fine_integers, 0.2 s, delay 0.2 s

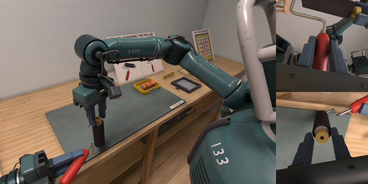R 438 55 974, 0 1 -100, -7 100 1, 32. L 418 147 904, -41 -91 2, 3 1 100, 24. Base. Camera 160 284 1301, 44 -72 -54, -82 -56 7
43844,5463,97405,1133,-31376,-228,3175,41846,14679,90390,15305,-3126,-3532,2408,0,0,0

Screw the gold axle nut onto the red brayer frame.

43830,5461,97394,5951,-30928,-160,989,41818,14671,90460,15259,-3135,-3521,872,5,-1,0
